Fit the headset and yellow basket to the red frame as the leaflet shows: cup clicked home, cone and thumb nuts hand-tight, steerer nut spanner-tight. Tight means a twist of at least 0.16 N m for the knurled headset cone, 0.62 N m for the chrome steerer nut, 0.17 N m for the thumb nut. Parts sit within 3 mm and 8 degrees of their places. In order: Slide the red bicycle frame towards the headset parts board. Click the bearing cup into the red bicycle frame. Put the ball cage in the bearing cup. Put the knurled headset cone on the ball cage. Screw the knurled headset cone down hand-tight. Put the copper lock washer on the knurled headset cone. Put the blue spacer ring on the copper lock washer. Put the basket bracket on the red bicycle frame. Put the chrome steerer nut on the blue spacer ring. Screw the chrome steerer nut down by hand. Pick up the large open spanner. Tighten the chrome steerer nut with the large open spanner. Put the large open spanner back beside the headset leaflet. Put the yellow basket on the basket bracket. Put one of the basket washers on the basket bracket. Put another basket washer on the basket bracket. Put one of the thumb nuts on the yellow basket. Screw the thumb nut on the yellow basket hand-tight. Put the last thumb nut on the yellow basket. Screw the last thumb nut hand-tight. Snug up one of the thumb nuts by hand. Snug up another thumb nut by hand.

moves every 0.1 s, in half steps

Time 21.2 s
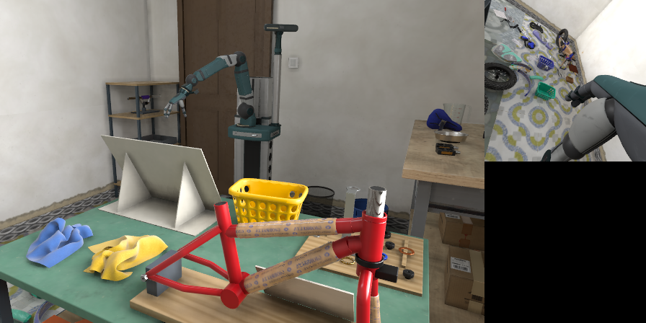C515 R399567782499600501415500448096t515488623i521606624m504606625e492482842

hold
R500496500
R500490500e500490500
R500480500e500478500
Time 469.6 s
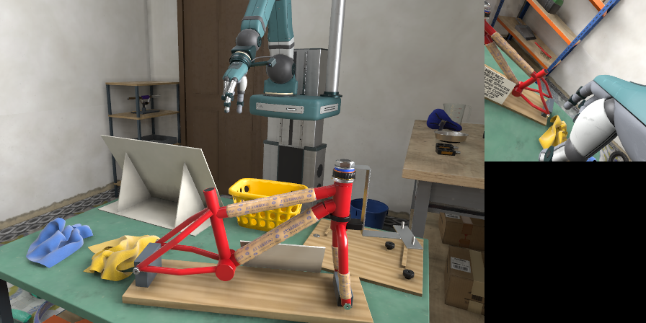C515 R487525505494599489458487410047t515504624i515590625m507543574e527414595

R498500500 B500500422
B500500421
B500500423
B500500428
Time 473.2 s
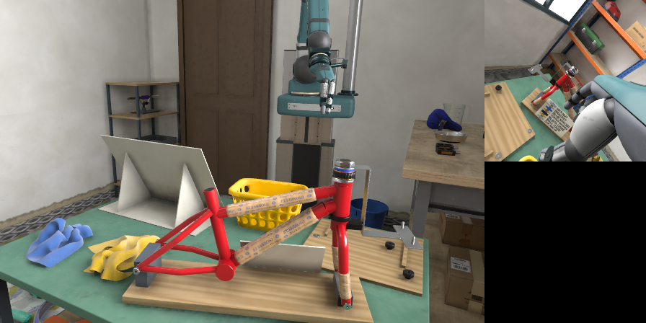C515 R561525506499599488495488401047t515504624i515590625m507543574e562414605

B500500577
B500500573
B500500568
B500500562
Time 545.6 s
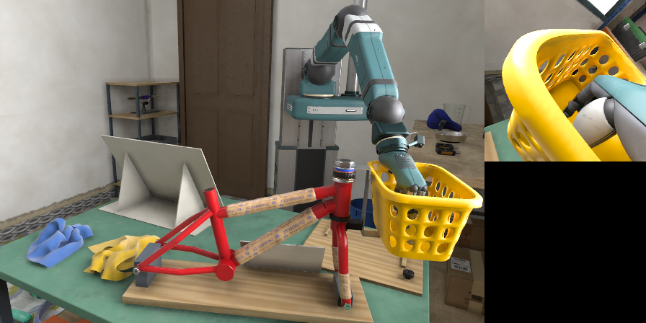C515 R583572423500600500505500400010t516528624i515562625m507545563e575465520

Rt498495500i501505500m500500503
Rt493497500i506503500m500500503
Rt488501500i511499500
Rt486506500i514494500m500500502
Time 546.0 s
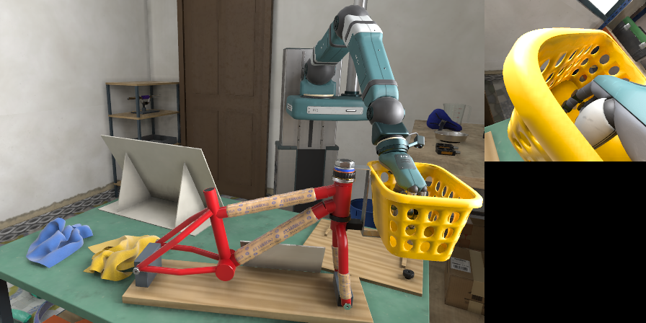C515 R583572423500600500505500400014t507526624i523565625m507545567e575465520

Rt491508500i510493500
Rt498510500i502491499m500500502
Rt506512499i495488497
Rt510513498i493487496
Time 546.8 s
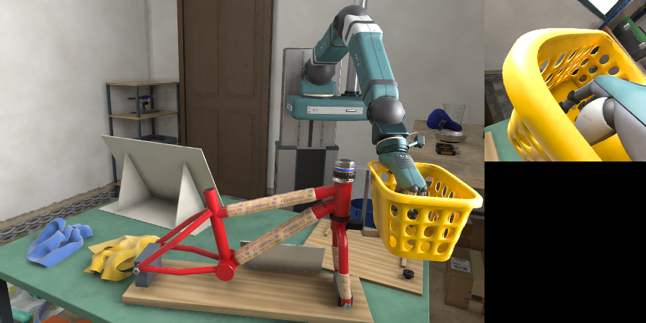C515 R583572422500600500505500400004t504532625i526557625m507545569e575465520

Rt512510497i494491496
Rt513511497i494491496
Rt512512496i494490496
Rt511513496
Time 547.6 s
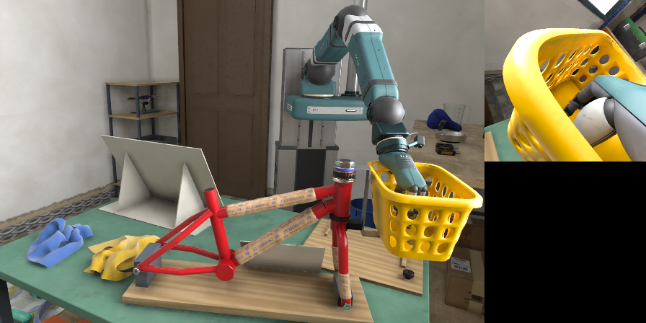C515 R583572423500600500505500400013t515526625i516564626m507545570e575465520

Rt497498499i504503499
R500500500t490501500i509500500
Rt486505500i513495500
Rt487507500i512493500
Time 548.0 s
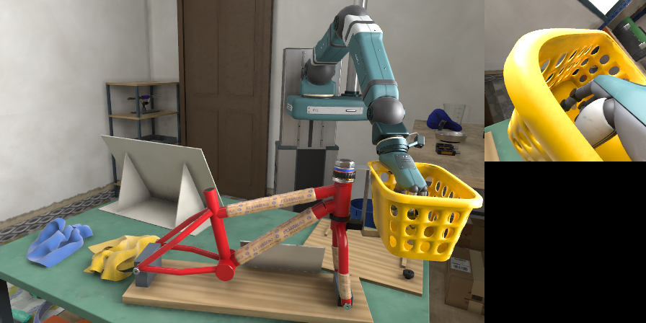C515 R583572423500600500505500400012t504527625i526564625m507545570e575465520

Rt494508500i505492500
Rt503511499i498490498
Rt509513499i493487497
Rt512509499
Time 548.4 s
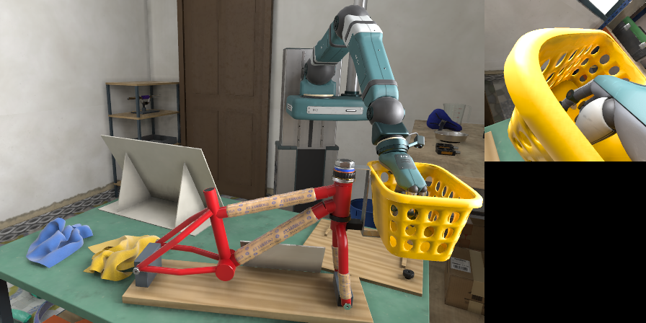C515 R583572423500600500505500400002t502534625i528556625m507545570e575465520

Ri495491497
Rt511508498i495491496
Rt511509498i494491496
Rt512510497i494491496
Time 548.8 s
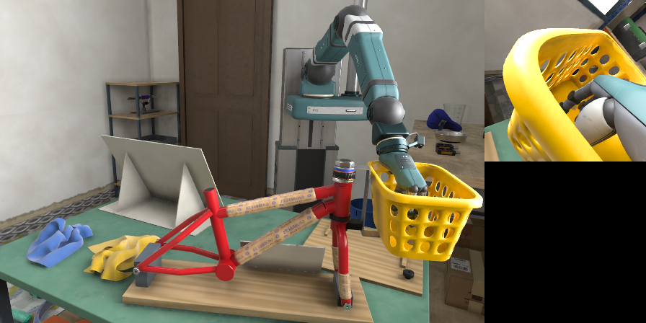C515 R583572422500600500505500400005t505531625i524558626m507545570e575465520

Rt512511497i494491496
Rt513512496
Rt512513496i496489495
Rt511514496i497488496
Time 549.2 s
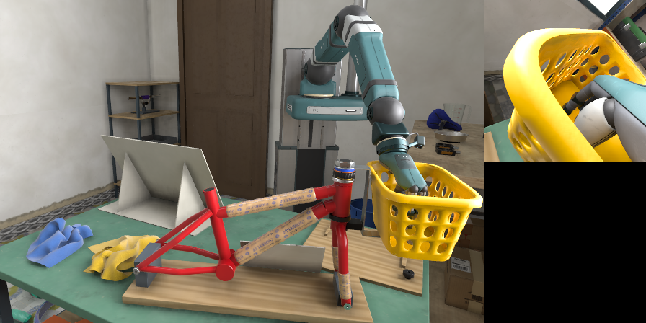C515 R583572422500600500505500400010t511528625i518561626m507545570e575465520

Rt506500500i496501500
Rt504498500i498503500
Rt502496500i499504500
Rt498497499i502503499
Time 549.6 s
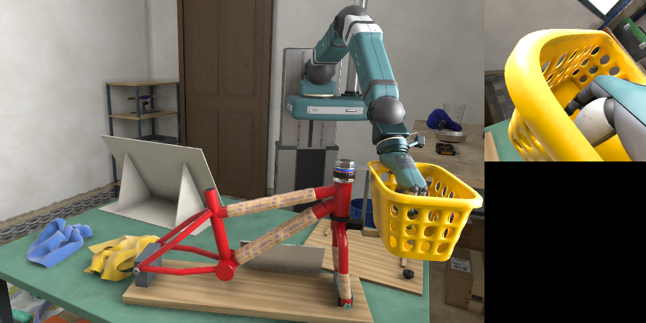C515 R583572423500600500505500400015t516525625i515565626m507545570e575465520

Rt492499500i507501500
Rt487504500i512497500
Rt486507500i513494500
Rt492508500i509493500
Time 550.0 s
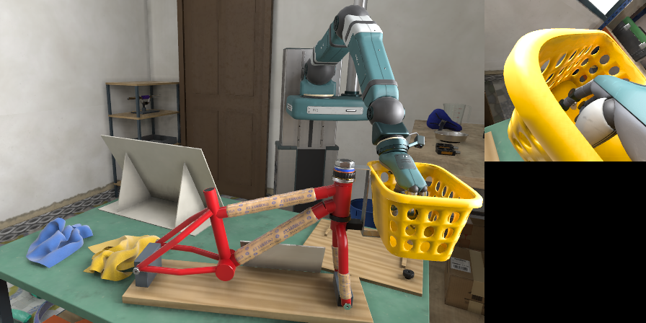C515 R583572423500600500505500400010t502529625i529562626m507545570e575465520

Rt500510499i501491498
Rt508512499i495488497
Rt510513498i492487496
Rt511509499i494491497
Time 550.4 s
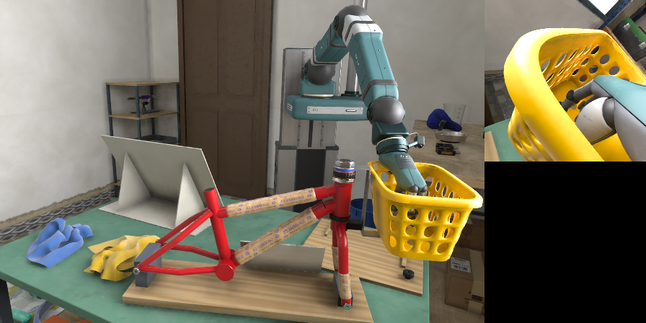C515 R583572423500600500505500400002t503533625i527557625m507545570e575465520

Rt511508499
Rt512509498i495491496
Rt512509497i495491496
Rt512510497i494491496
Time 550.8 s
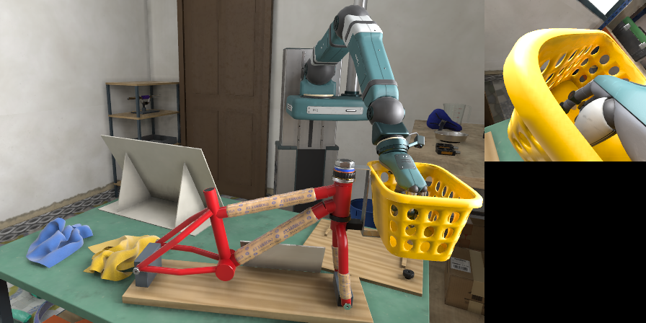C515 R583572422500600500505500400006t505531624i524559626m507545570e575465520

Rt512511497i494490496
Rt513512497
Ri496489496
Rt510515496
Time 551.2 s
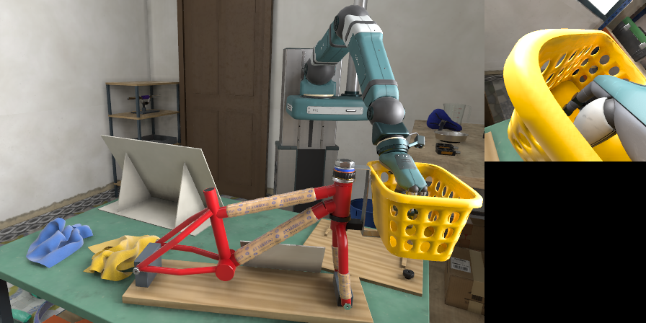C515 R583572422500600500505500400011t514528625i517561626m507545570e575465520

Rt503500499i497502499
Rt501497499i499505500
Rt499496499i501504500
R500500500t495498500i506502500
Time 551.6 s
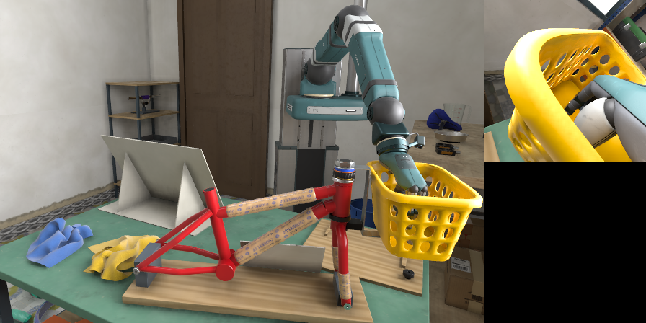C515 R583572423500600500505500400015t515525624i516566626m507545570e575465520

Rt489502500i511499500
Rt486506500i513495500
Rt489508500i510493500
Rt496509500i503492499
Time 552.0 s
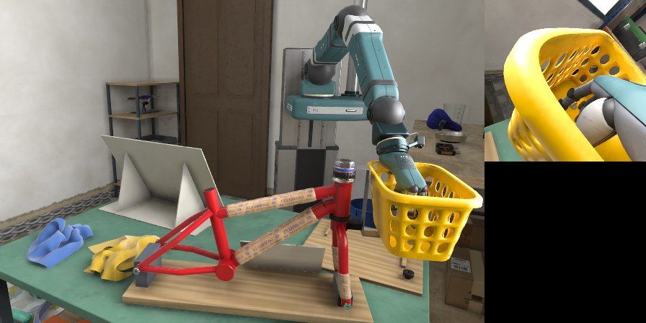C515 R583572423500600500505500400008t501530625i530561626m507545570e575465520

Rt505511499i497489497
Rt510513498i493487496
Rt512509499i495491497
Ri495492497
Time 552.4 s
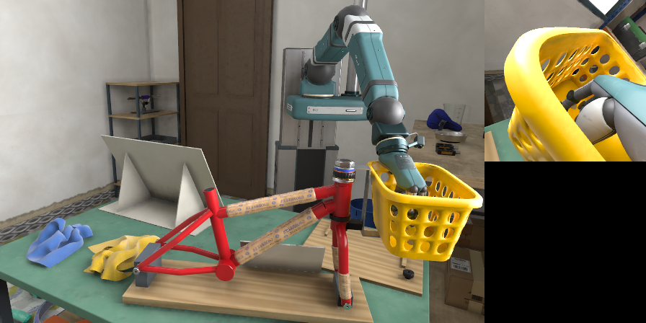C515 R583572423500600500505500400002t503533625i527556625m507545570e575465520

Rt511508499i495492497
Rt511509498i494492497
Rt511510497i494491496
Rt512511496i495491496
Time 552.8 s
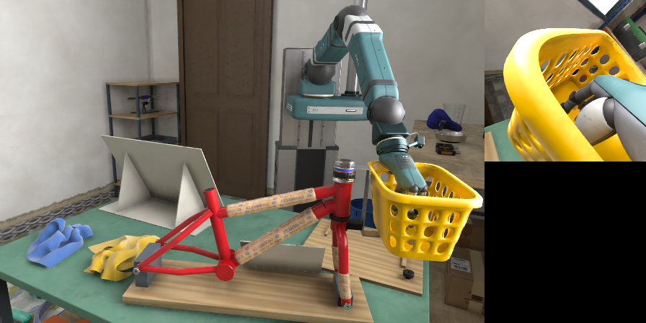C515 R583572422500600500505500400006t507530625i523559626m507545570e575465520

Rt512512496i496490496
Rt511513496i496489496
hold
Rt504500500i497502500
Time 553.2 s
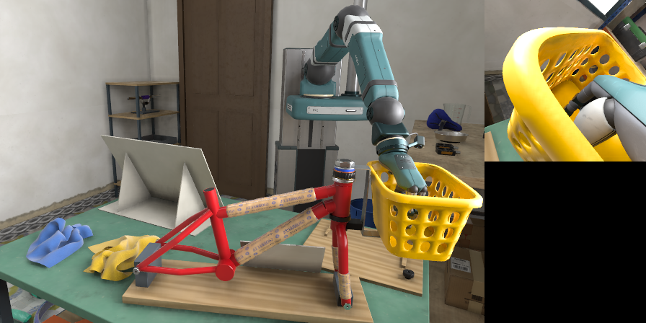C515 R583572422500600500505500400010t514528625i516561626m507545570e575465520

Rt502497500i499504500
Rt501496500i499505500
Rt498497500i503504500
Rt491500500i508501500
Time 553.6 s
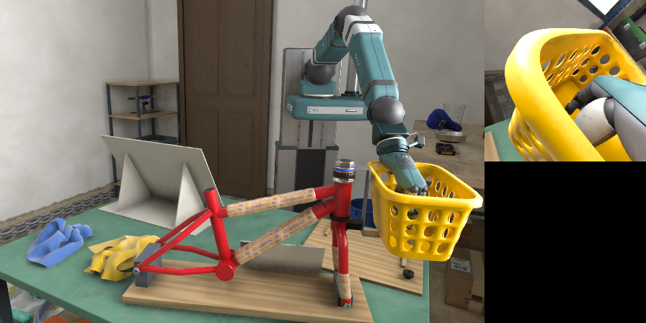C515 R583572423500600500505500400016t514525625i517566626m507545570e575465520

Rt487504500i513496500
Rt486507500i512493500
Rt493508499i507492499
Rt502511499i499490498
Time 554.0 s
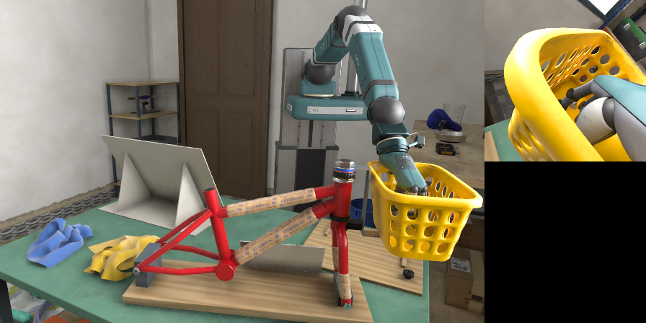C515 R583572423500600500505500400005t500531625i530559625m507545570e575465520

Rt509513498i494487496
Rt510512498i493488496
Rt511508499i495492497
Ri495492497
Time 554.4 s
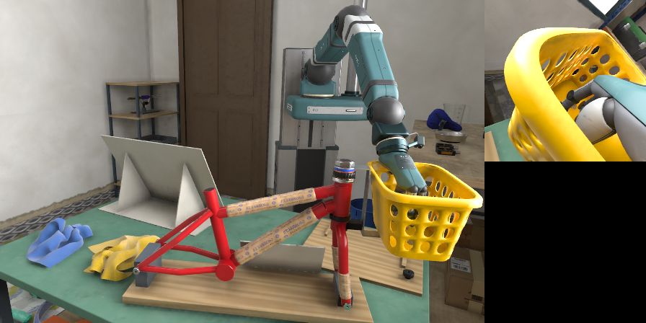C515 R583572423500600500505500400002t503534624i527556625m507545570e575465520

Rt512508499i495492497
Rt512509497i494492496
Rt513510497i494492496
Rt512511496i494491496
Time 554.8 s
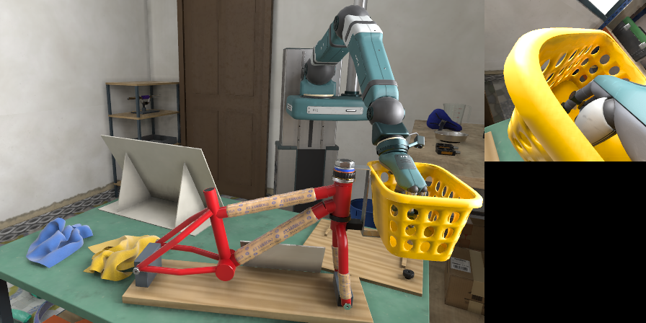C515 R583572422500600500505500400007t508530625i522560625m507545570e575465520

Rt512512496i495489496
hold
Rt509514496i499488496
Rt503499500i498503500
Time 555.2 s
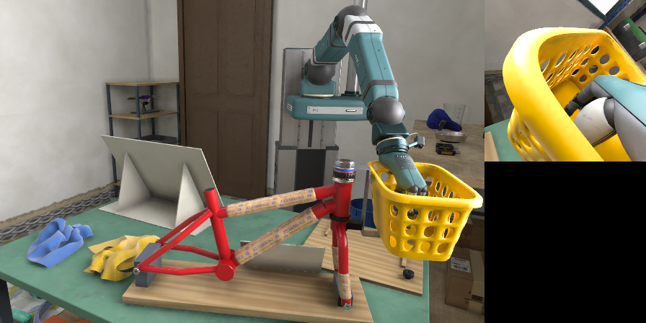C515 R583572422500600500505500400010t515528625i516561626m507545570e575465520

Rt502496500i499506500
Rt500496500i501505500
Rt494498500i506502500
Rt488502500i511498500
